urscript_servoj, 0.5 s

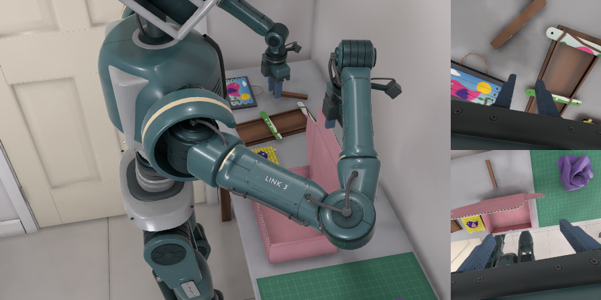R joints 83 51 -58 122 -79 115 -108, 362 -207 386, 0 0 -100, 0 -100 0, 110. L joints 77 66 -110 96 80 -59 43, 410 377 75, 0 0 -100, 16 -99 0, 34. Torso joints 504. Base. Camera -36 -935 1141, 15 71 -69, 97 -23 -3
servoj([1.4499, 0.8830, -1.0101, 2.1212, -1.3830, 2.0073, -1.8835]) # right
rq_move(0) # right
servoj([1.3496, 1.1520, -1.9273, 1.6821, 1.4029, -1.0293, 0.7526]) # left
rq_move(177) # left
set_torso([0.504])
set_base([0.000, 0.000, 0.0000])

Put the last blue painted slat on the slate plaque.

servoj([1.4514, 0.8823, -1.0093, 2.1200, -1.3812, 2.0086, -1.8831]) # right
servoj([1.3592, 1.0080, -1.9136, 1.5764, 1.4423, -1.0534, 1.1699]) # left
